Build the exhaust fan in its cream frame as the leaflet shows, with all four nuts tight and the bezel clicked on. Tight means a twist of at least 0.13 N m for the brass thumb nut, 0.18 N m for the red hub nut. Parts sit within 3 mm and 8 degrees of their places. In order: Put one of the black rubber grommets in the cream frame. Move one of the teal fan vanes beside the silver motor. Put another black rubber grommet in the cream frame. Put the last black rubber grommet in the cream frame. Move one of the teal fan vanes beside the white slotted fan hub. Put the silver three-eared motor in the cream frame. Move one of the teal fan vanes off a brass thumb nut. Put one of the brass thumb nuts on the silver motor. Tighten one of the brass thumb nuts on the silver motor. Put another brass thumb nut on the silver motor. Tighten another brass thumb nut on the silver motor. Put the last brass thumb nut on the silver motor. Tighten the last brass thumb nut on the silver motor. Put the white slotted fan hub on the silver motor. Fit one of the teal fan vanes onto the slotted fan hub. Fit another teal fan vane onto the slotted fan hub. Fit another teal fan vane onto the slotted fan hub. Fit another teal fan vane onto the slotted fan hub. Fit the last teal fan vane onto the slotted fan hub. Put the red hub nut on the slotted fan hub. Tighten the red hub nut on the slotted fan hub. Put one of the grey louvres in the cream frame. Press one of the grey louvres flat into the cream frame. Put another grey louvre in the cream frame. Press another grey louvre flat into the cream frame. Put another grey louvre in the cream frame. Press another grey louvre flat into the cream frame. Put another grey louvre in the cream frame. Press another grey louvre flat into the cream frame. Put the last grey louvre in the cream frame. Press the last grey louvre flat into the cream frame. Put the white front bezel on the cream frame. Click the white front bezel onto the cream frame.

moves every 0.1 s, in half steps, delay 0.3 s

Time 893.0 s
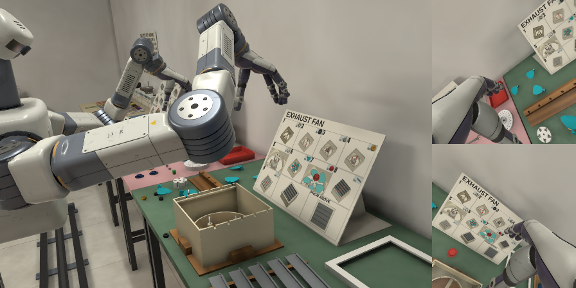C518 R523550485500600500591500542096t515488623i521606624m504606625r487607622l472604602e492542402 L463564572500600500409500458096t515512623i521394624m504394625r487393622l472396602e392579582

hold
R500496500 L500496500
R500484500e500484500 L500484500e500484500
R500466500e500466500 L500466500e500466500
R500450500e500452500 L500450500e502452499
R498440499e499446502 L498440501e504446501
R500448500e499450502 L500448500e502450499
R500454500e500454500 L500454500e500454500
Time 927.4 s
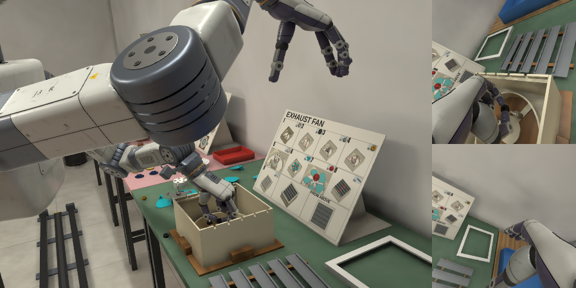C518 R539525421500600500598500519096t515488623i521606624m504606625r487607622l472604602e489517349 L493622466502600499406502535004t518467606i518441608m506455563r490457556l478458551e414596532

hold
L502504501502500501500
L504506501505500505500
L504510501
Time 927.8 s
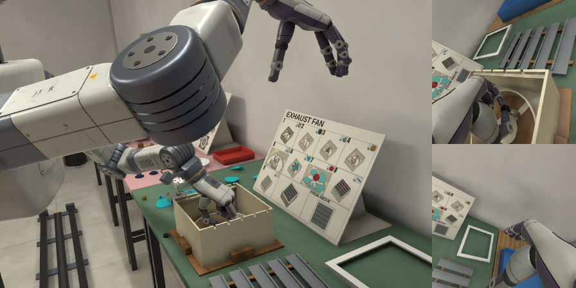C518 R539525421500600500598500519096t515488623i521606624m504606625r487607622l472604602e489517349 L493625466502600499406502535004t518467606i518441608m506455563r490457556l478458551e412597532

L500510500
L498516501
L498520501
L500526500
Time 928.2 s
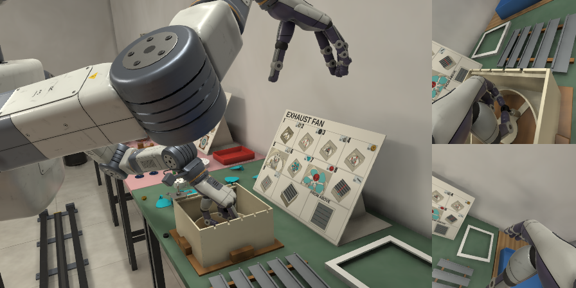C518 R539525421500600500598500519096t515488623i521606624m504606625r487607622l472604602e489517349 L494627466500600501406500535004t518467606i518441608m506455563r490457556l478458551e414597531

L502524499
L500516500
L500506500
hold
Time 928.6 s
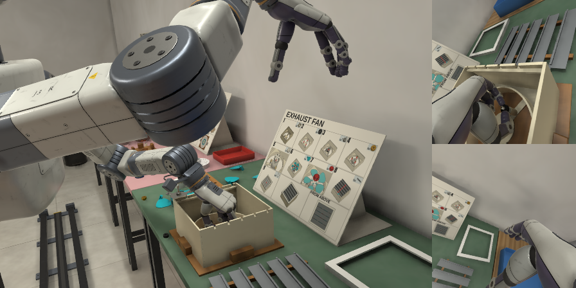C518 R539525422500600500598500519096t515488623i521606624m504606625r487607622l472604602e489517349 L493631466500600501406500535004t518467606i518441608m506455563r490457556l478458551e412598531

hold
Lt500498499i500503499
Lt499500500i500501500
Lt500503501i500498500
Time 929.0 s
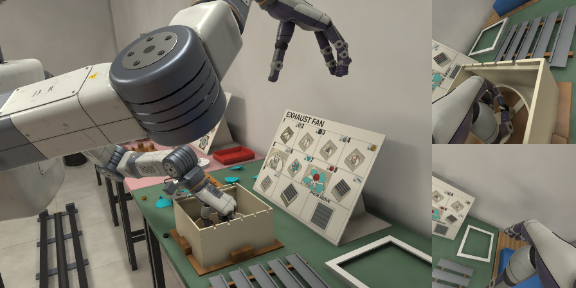C518 R539525422500600500598500519096t515488623i521606624m504606625r487607622l472604602e489517349 L493632466500600501406500535004t518467606i518441608m506455563r490457556l478458551e412598530

Lt500505501i500496500
Lt500507500i499491499m500501503r500501502l500501501
Lt500505500m500501506r500503503l501503503
Li499496500m500500507r500502506l500502504
Lm500500506r500501504l501501506
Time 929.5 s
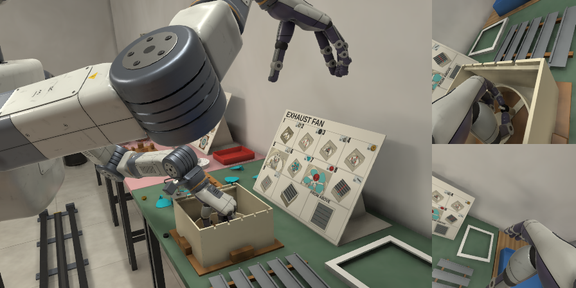C518 R539525421500600500598500519096t515488623i521606624m504606625r487607622l472604602e489517349 L493632466500600502406500535007t518469607i518439608m506455563r490457556l478458551e412598530

Lm500500505r500500503l501501505
Lt499499500m500500504r500500502
L500488500r500500502l500500502
L500466500r500500502
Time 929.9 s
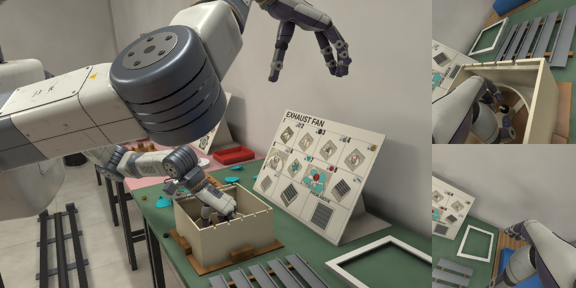C518 R539525422500600500598500519096t515488623i521606624m504606625r487607622l472604602e489517349 L493632466500600501406500535015t518474607i517432608m506456570r490460561l478460555e412598530

L500438500r500500502l500500501
L501416502r500500502
L482410509500516500500
L453420525501544498500
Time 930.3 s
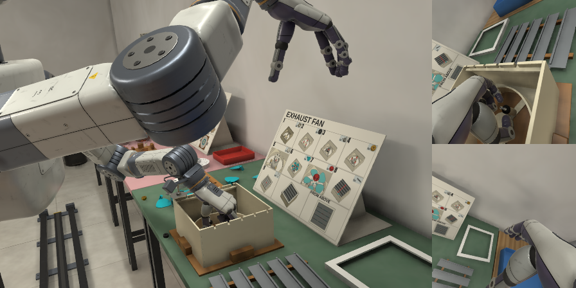C518 R539525422500600500598500519096t515488623i521606624m504606625r487607622l472604602e489517349 L493629466500600501406500535015t517474607i517432608m506456574r490460564l479461559e412598531

L423444538505568497500
L405470547505584495500
L400490551502590493500
L398498551500592494500
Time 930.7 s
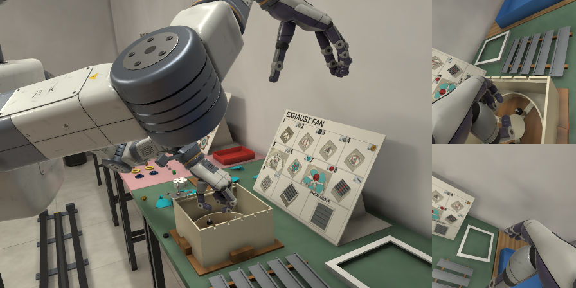C518 R539525421500600500598500519096t515488623i521606624m504606625r487607622l472604602e488517349 L490613467501600502411500545014t517473607i517432608m506456574r490460566l479461559e415592536

L400502551500590492500
L400506551501590487500
L415530545503570472500
L440568530506534451500
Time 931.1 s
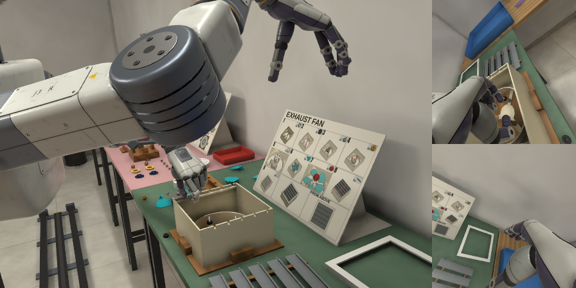C518 R539525422500600500598500519096t515488623i521606624m504606625r487607622l472604602e489517349 L471609477507600503450501587014t517473607i517432608m506456574r490460566l479461559e400576554

L462590514506502445500
L477584500504482453500e435492496
L489570490503474464500e436544477
L494560485502468477500
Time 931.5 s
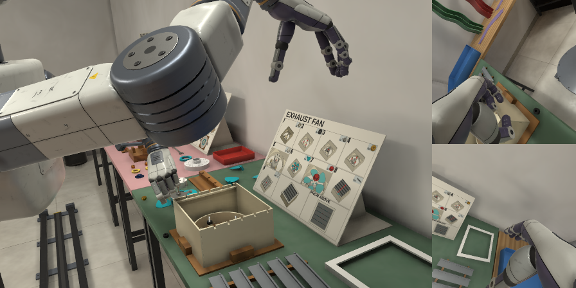C518 R539525422500600500598500519096t515488623i521606624m504606625r487607622l472604602e489517348 L456615485526596499493503600014t517473607i517432608m506456574r490460566l479461559e383559562

L497550488503464487500
L498532494501470496500
L499514498501484498500
hold
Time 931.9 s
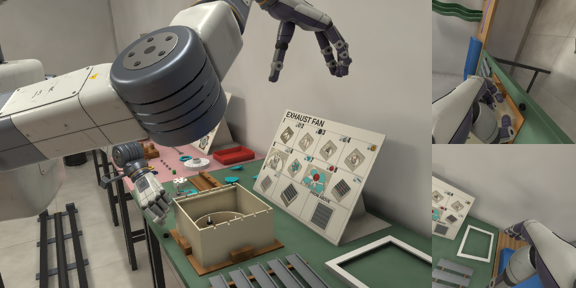C518 R539525421500600500598500519096t515488623i521606624m504606625r487607622l472604602e489517349 L454630484550586508480503598014t517473607i517432608m506456574r490460566l479461559e371564559

hold
hold
L502514499
L506526498
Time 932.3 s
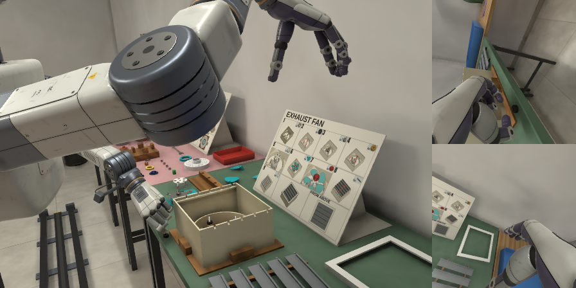C518 R539525421500600500598500519096t515488623i521606624m504606625r487607622l472604602e489517349 L454633484550585515467503594014t517473607i517432608m506456574r490460566l479461559e364573553

L506530498
L506524500
L504518501
L504514501
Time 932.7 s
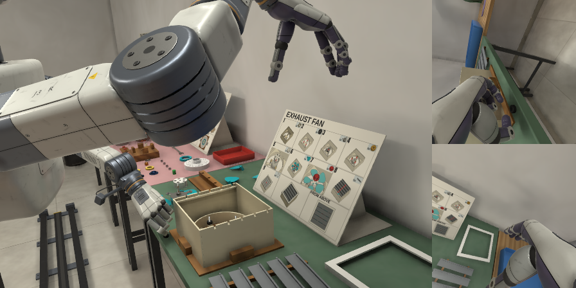C518 R539525421500600500598500519096t515488623i521606624m504606625r487607622l472604602e489517349 L454636484550585515467503594014t517473607i517432608m506456574r490460566l479461559e364575552

L502508501
L501504502
hold
L500502500501500502500t501501500
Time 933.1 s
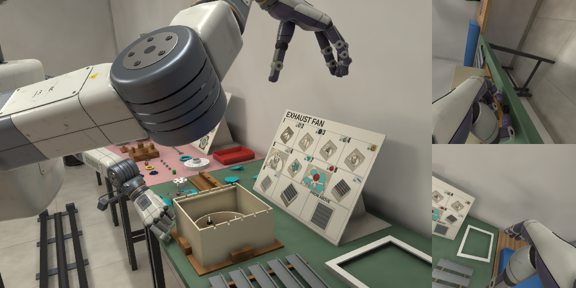C518 R539525422500600500598500519096t515488623i521606624m504606625r487607622l472604602e489517349 L455640484550585515467503594014t517473607i517432608m506456574r490460566l479461559e365577551

hold
hold
Lt501501500
Lt501496500i501505500
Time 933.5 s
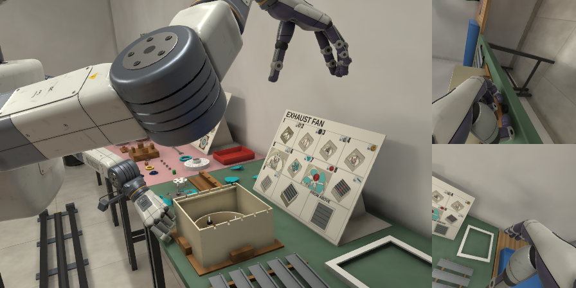C518 R539525421500600500598500519096t515488623i521606624m504606625r487607622l472604602e489517349 L455640484550585515467503594014t517473606i517432608m506456574r490460566l479461559e365577551

hold
Li501505500
Lt500497500i500505500
Li500505500
Lt500502500i501505500
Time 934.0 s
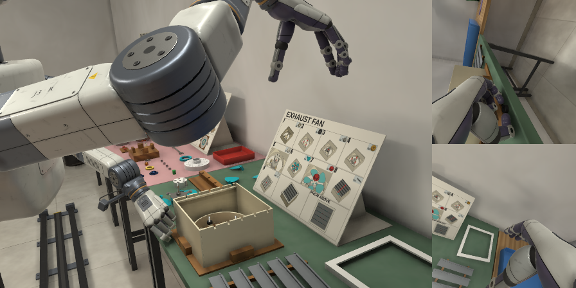C518 R539525421500600500598500519096t515488623i521606624m504606625r487607622l472604602e489517349 L455640484550585515467503594010t518470606i518436608m506456574r490460566l479461559e365577551

Lt500504500i501505500
Lt500500499i500501499
Lt500495499i500502499m500500498r500500498l500499498
Lt500493498i500503498m500500497r500500497l501500497
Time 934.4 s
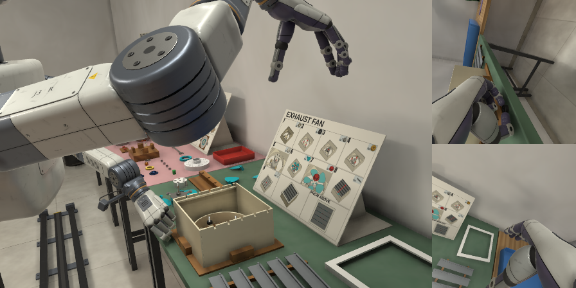C518 R539525421500600500598500519096t515488623i521606624m504606625r487607622l472604602e489517349 L455640484550585515467503594007t517470606i518441608m506456574r490460566l479461559e365577551

Lt501495499m500500497l501500497
Li501504499m500500497r500500497l501499497
Lm500500497r500500497l500500498
Li501505498m500500497l500500498
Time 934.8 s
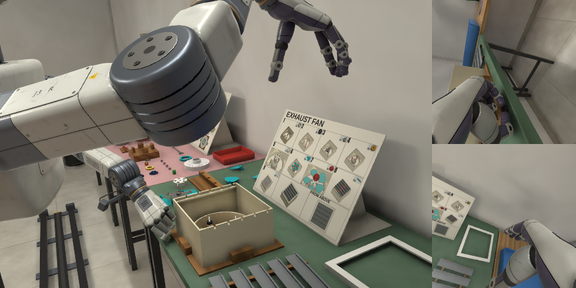C518 R539525422500600500598500519096t515488623i521606624m504606625r487607622l472604602e489517349 L455640484550585515467503594004t517468606i518442607m506456572r490460563l479461557e365577551

Li500504498m500500497r500500497l500500498
L498500507m500500497l500499498
L492496518m500500497r500499497l500499498
L487494536
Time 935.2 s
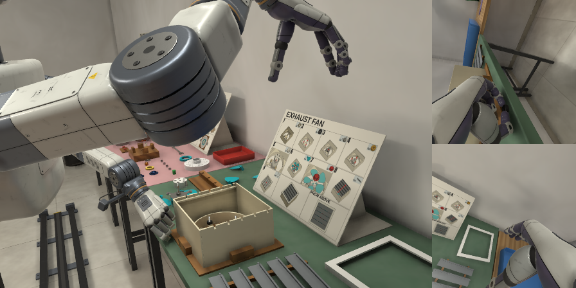C518 R539525422500600500598500519096t515488623i521606624m504606625r487607622l472604602e489517349 L455640484550585515467502594003t517467606i519442607m506456568r490460560l479461555e365577551

L480496551t500499499i501503499m500499498r499499499l500499499
L483498562t499500499m500499500r499498500l500499500
L490500567m500500502r500499502l500500501
L501500560m500501503l501501502
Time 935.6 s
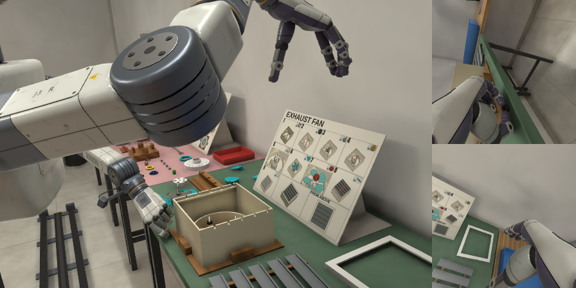C518 R539525421500600500598500519096t515488623i521606624m504606625r487607622l472604602e489517349 L453639488550585515467502594003t518467606i518442607m506456565r490459557l479459552e365572553

L502506547i500502499r500500502
L503508528
L502506514
hold
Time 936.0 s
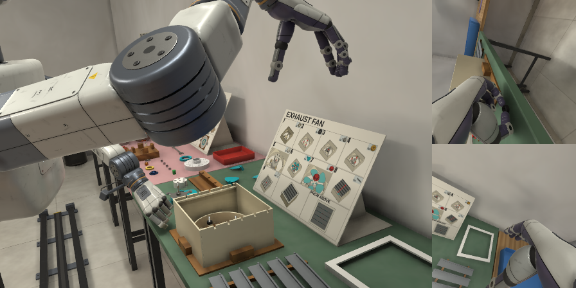C518 R539525422500600500598500519096t515488623i521606624m504606625r487607622l472604602e489517349 L452639500550585515467503594004t517468606i519442608m506456567r490458559l479460553e366558560

hold
hold
Li500501500
Li500500501
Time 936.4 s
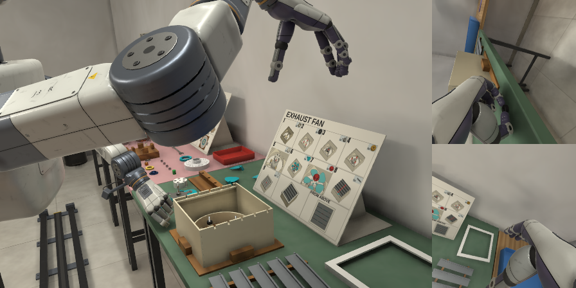C518 R539525421500600500598500519096t515488623i521606624m504606625r487607622l472604602e489517349 L452640503550585515467503594004t517467606i519442607m506456567r490458560l479460554e368554562

Lt500503500i500498500
Lt500505500i500496500
Lt500507500i499491500m500500502r500501502l500500501
Li498490500m500500504r500502503l500501503
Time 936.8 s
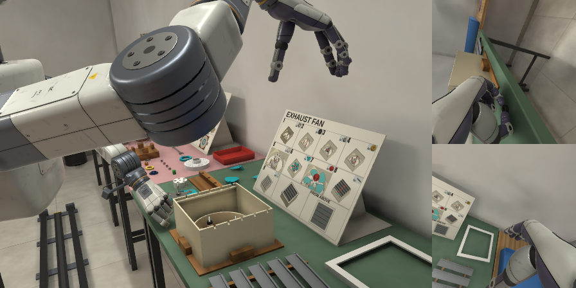C518 R539525421500600500598500519096t515488623i521606624m504606625r487607622l472604602e489517349 L452640503550585515467502594004t517468606i519441608m506456567r490458560l479460554e368554562

Lt500501501i498491501m500500505r500501505l500501504
Li498494501m500500505l500501504
Li500500501r500500502l500500502
Lt500499500i500503499r500500501
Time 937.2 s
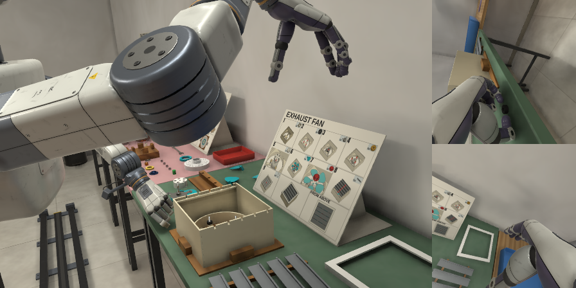C518 R539525422500600500598500519096t515488623i521606624m504606625r487607622l472604602e489517349 L452640503550585515467502594016t517474606i517432607m506456570r490460562l479460556e368554562

L499492498497504503500t501497499i501505498m500500498r500500499l501500499
L497478497494510510500m500500497r500500497l501500497e534454518
L498466501496514517500m500500497e540442521
L499472502497516521500t500502501i500499502m500500499r500500499l500500499
